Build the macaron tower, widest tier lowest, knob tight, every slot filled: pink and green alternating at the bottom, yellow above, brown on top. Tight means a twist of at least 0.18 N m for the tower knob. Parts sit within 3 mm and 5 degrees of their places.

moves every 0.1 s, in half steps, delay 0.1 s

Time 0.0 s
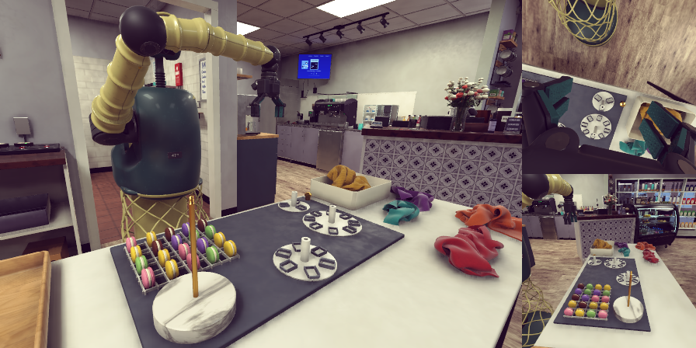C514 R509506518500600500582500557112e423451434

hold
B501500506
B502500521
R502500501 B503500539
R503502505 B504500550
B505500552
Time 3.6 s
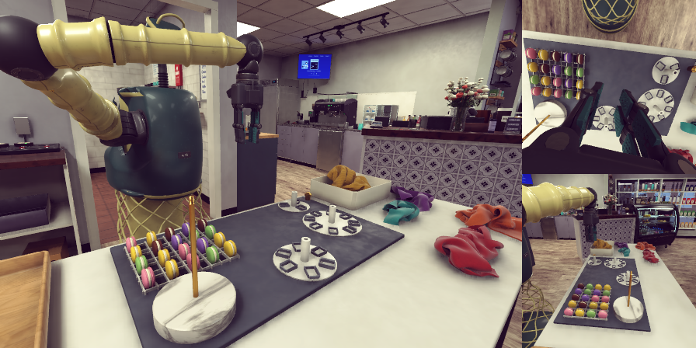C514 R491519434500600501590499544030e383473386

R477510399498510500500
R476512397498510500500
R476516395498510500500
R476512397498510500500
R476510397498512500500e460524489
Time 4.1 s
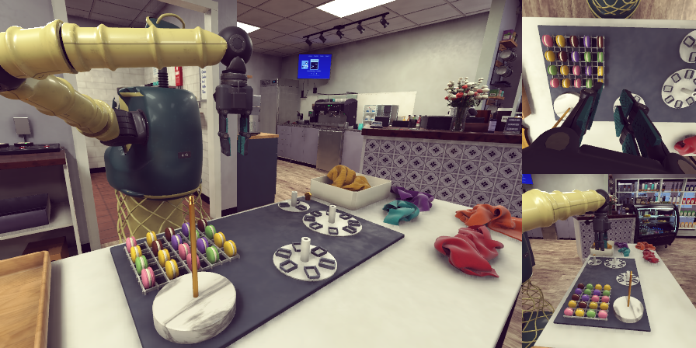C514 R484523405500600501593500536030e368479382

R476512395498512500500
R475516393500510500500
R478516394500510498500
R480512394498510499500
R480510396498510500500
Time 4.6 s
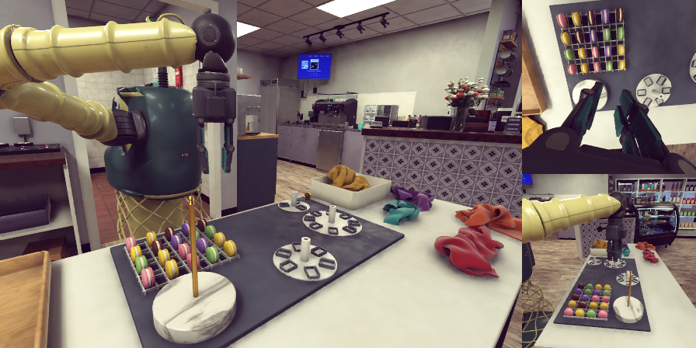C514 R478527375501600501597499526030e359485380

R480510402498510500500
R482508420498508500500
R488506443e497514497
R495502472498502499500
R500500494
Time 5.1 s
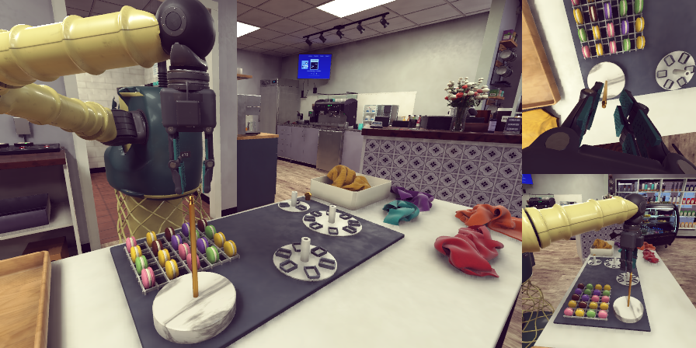C514 R473529353500600501598500519030e356488379

hold
R501498504498500500500
R500502502
R499512502
R497524503
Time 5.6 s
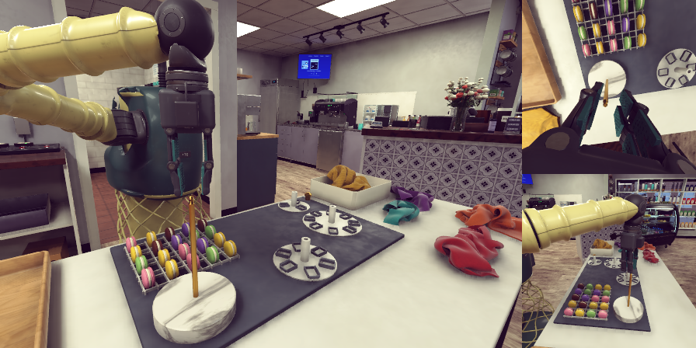C514 R473530353501600500598499519030e356488379

R499538502
R499546504
R500540502500500502500
R500528500
hold
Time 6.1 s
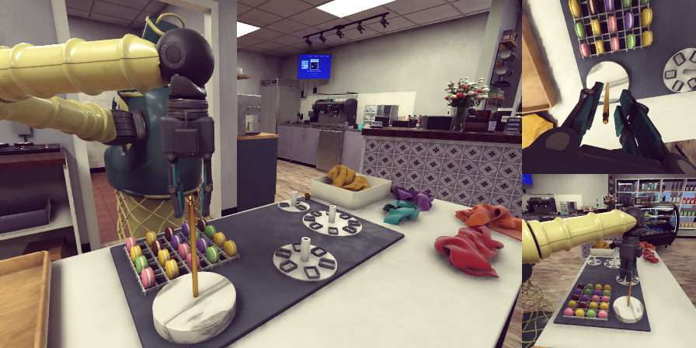C514 R472540353500600500598500519030e355492378

R500502502
hold
hold
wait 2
R503498503
hold
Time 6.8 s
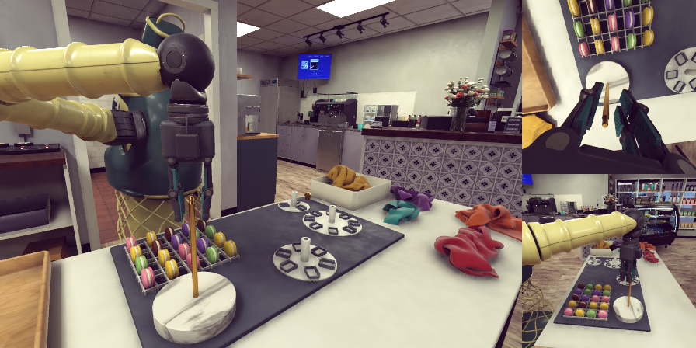C514 R472541353500600500598500519030e355492378

hold
hold
R500498500498500500470
hold
R500500502500500500500
hold
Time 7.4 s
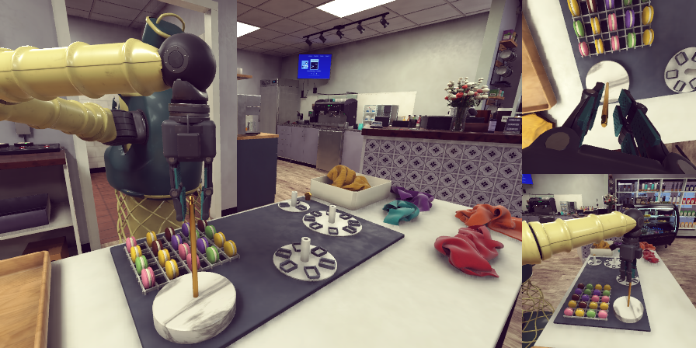C514 R472541353500600499598501519019e355492378

hold
hold
R505498503
R503488503
R505480503
R508472498
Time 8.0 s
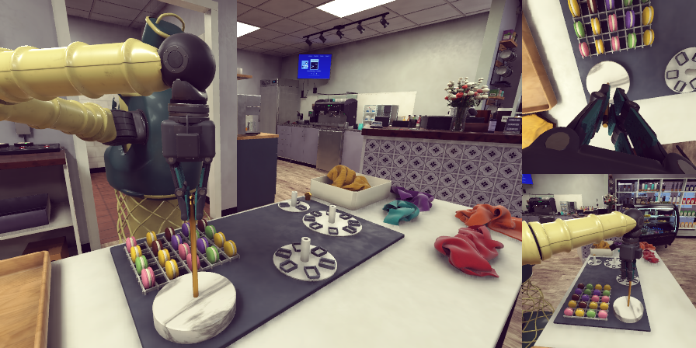C514 R472541353499600500598501519010e355492378

R510470491
R512480489
R512486491
R509496496
R504500499
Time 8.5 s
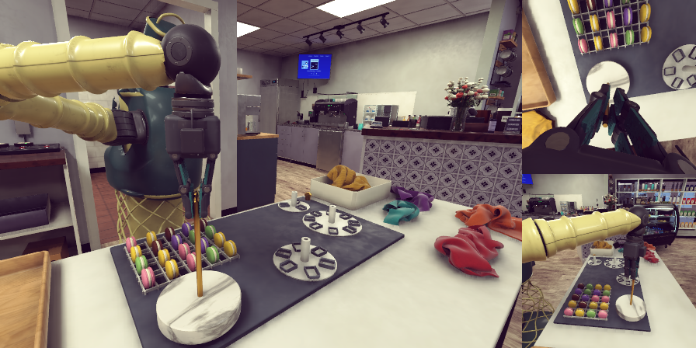C514 R475539351499600501598501519010e358491378

R499502502
R497498505
R497498505
R499500502498500500500
R499500502
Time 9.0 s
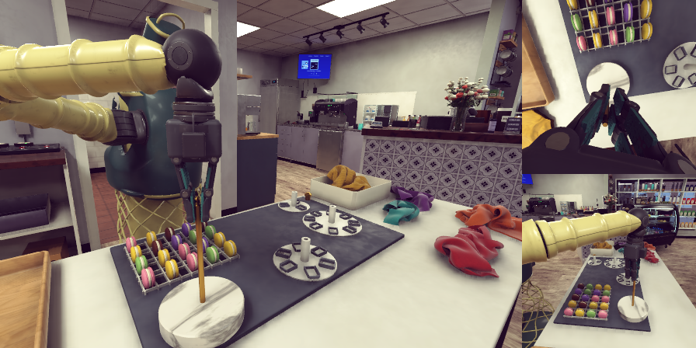C514 R475540350500600500598500519010e358491378

hold
R500488502498500500500
hold
hold
hold
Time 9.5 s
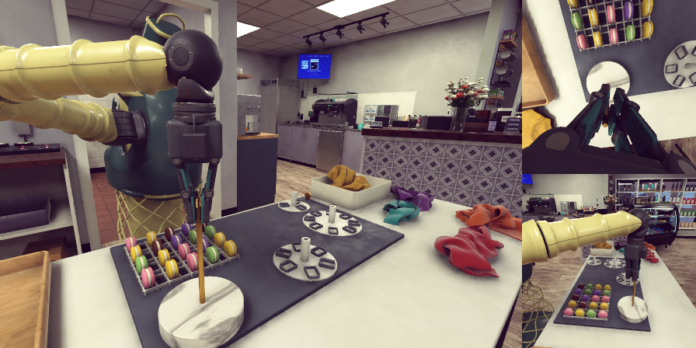C514 R476541350500600499598500519010e359491378

hold
hold
hold
R499496504500500498523
hold
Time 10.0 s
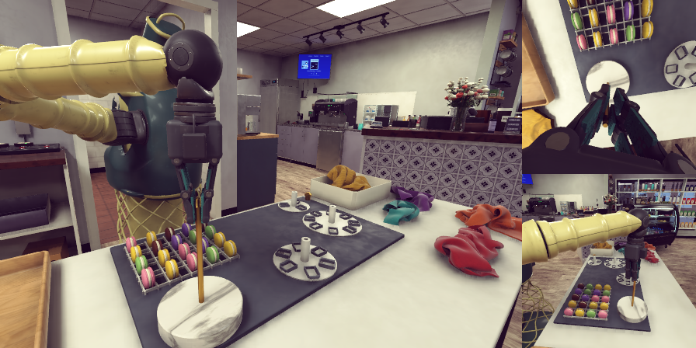C514 R476541350500600499598500519010e359491378

hold
hold
R500496500500500502500
R500474502
R504446507
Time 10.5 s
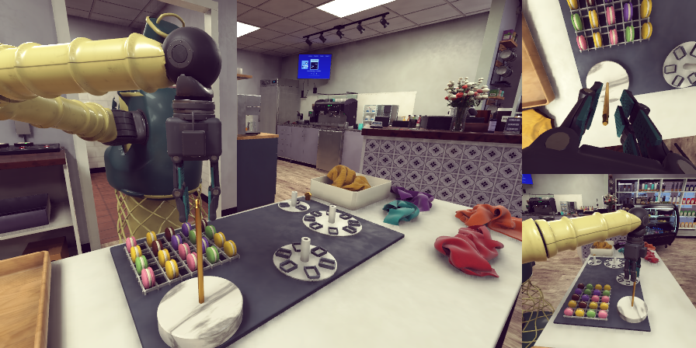C514 R475539350500600500598500519033e358491378

R508418515
R518414532
R533432558498500500500
R547462579496500501500
R555490589489500499500e537484507
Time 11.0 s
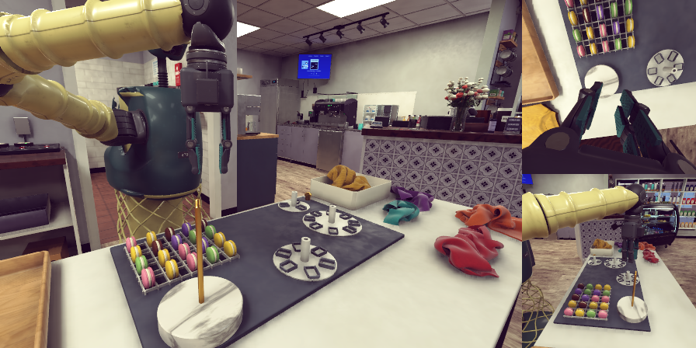C514 R481520359500600498598500519033e363483380

R559512588487500497500
R562524581487500497500
R565530579487500497500
R566534580485500498500
R566538580485500498500e563496511
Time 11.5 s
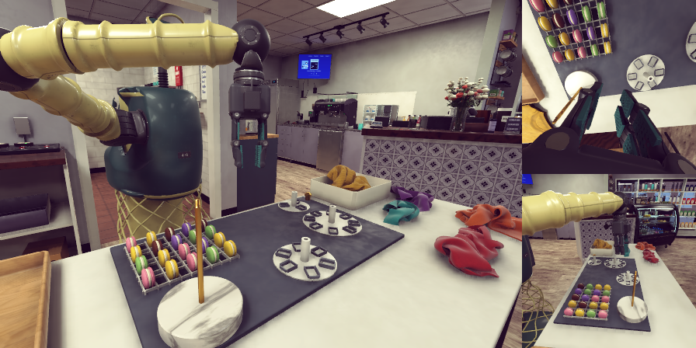C514 R498525382502599486598501519033e375478383

R562538581486500495500e565500513
R559540580486500495500e566498516
R558538576487500497500e569498520
R561538578487498497500
R563542579485500498500
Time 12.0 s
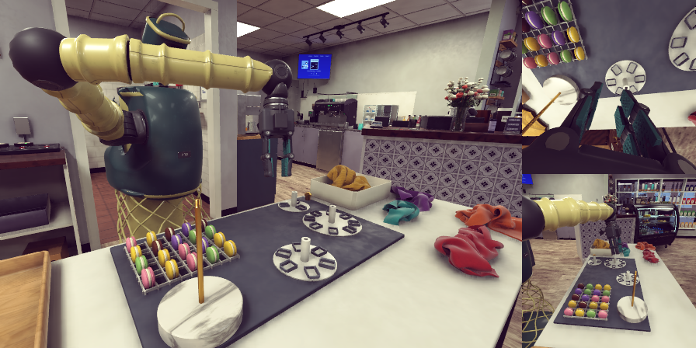C514 R514536404505596472598501519033e394477387

R563542577484500496500
R563540577486500495500
R563538577487500497500e587506542
R565536577485500498500e590508547
R569538578484498496500e592508553
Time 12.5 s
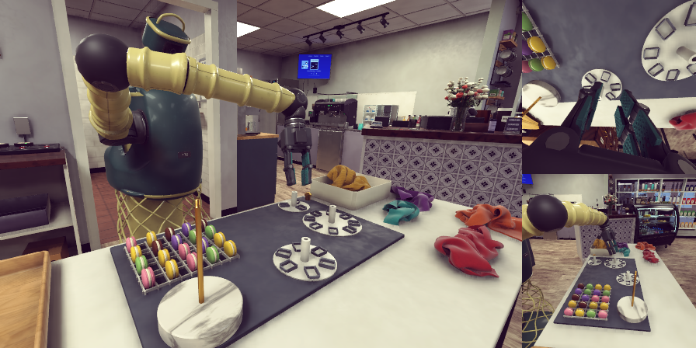C514 R532548425507591459598501518033e417477398

R569536578486498495500e591508560
R566538576486500495500e588510564
R564540575484500496500e587516567
R562540575485500498500
R563540579485500498500
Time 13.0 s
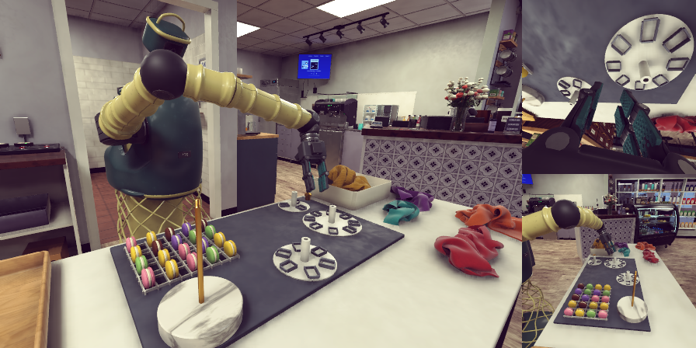C514 R550558446510584447598500518033e442480415

R557536572487498497500
R543528557491498496500
R525516533493500498500
R510506514
hold
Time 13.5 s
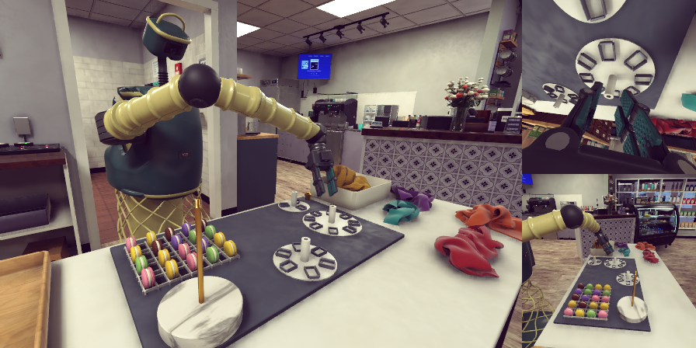C514 R562566461511579439598501518033e460484432

hold
hold
hold
hold
R498500499
hold
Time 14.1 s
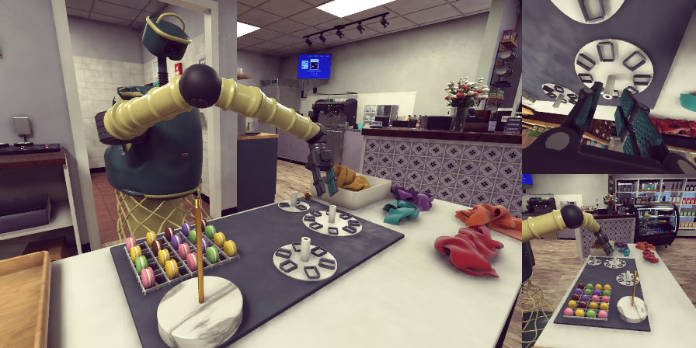C514 R562566461511579439598501518033e460484433

hold
hold
R504516484500500500507
R509536469
R512554456
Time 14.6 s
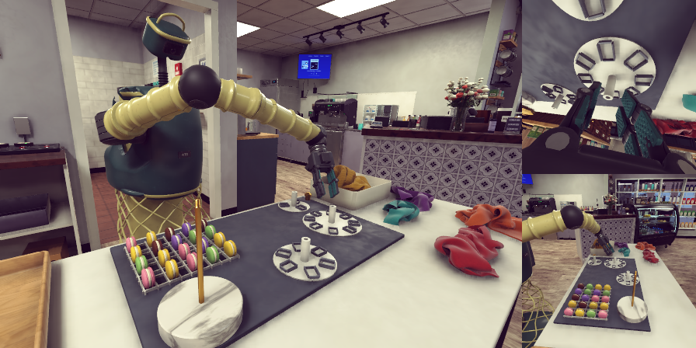C514 R562568459511579439598500518040e460485432

R511560452e497542480
R509548461
R503532472
R501514487500498498500
hold
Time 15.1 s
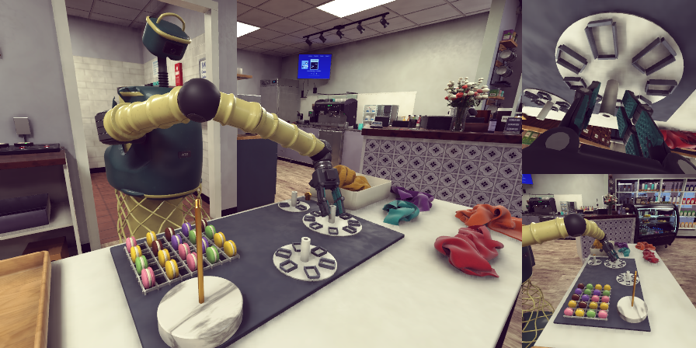C514 R564581449511579439598501518040e460494429

R500500500
hold
R500500500500500500460
hold
hold
hold
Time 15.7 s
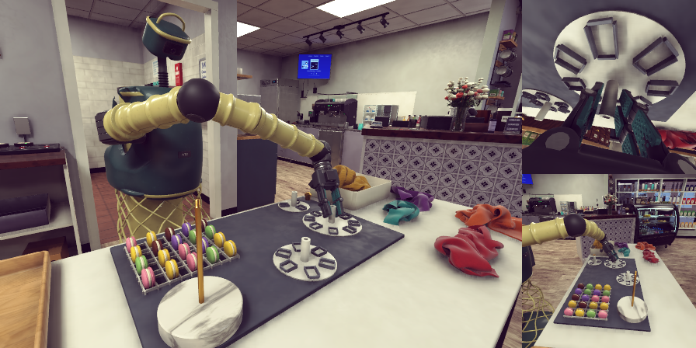C514 R564581449512579439598500519020e459494428

R500496500
R500478500
R500458500
R498452500
R498458500
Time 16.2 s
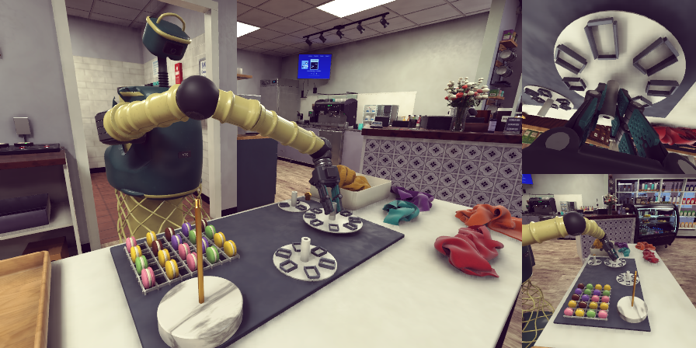C514 R565577448512579439598500519020e459491428

R500474500
hold
hold
hold
R489482490
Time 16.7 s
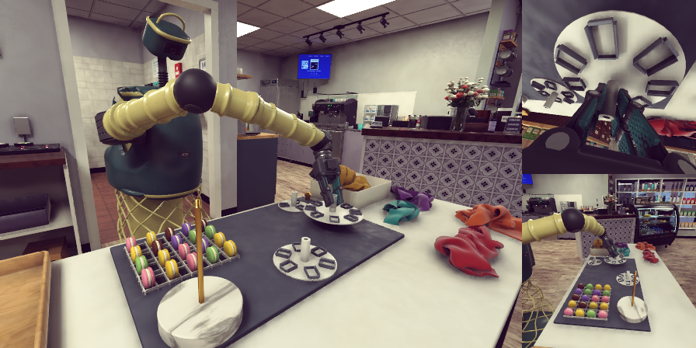C514 R564571448512579439598500519020e458488428

R478464477
R463450458500498500500
R449446443500496500500
R442442434500496500500e427466440
R442442432500496502500e424468443
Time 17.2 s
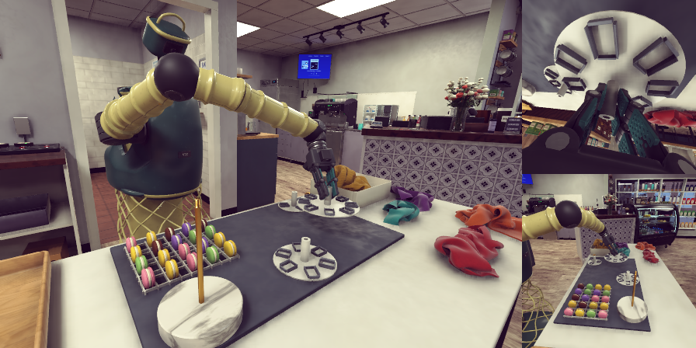C514 R555560438514578439598499521020e448480420

R445444429500496502500
R445442429
R443440430500498500500
R439440431500496500500
R437440431500496500500e413476458
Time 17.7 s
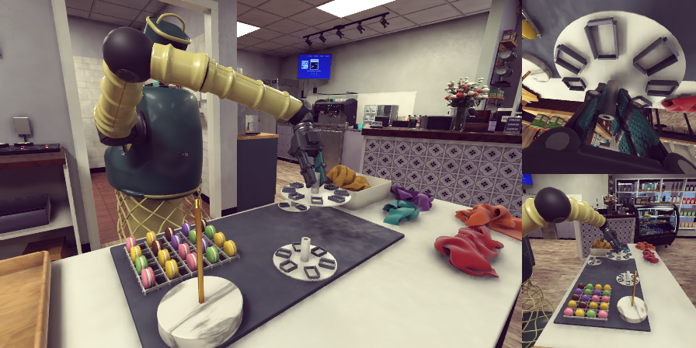C514 R540544419516579440597500525020e427471406

R438440433500496500500
R440444435500496502500
R440444435
R440446435498496500500
R442446432e415492474
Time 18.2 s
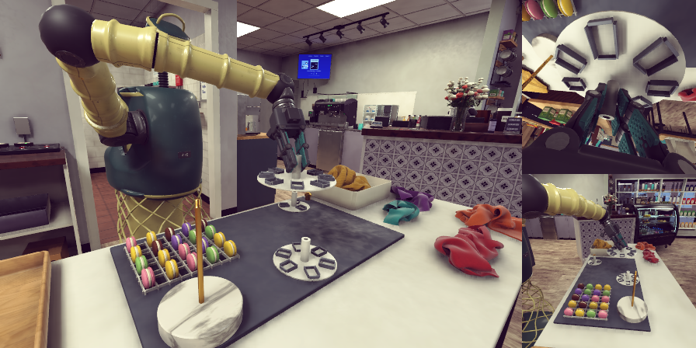C514 R523528400518579441596500529020e402464396

R436450427500496500500
R434458424
R431470422500496500500
R431482420e412516477
R428492419498496500500e412524477
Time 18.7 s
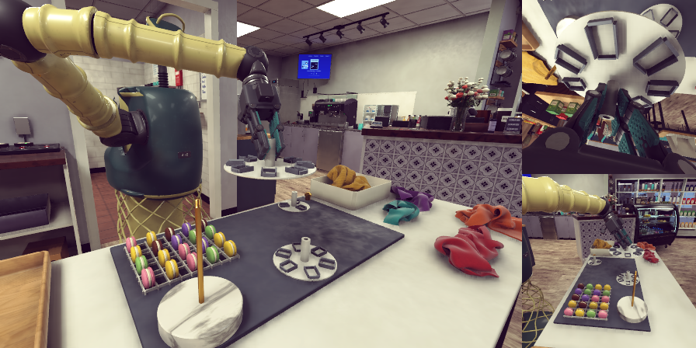C514 R505518379521579442594499533020e378463389

R428498419e413524483
R429498421500496500500e416526486
R431498422500496500500e421526489
R434502424500496500500e426526492
R437510429e432530492
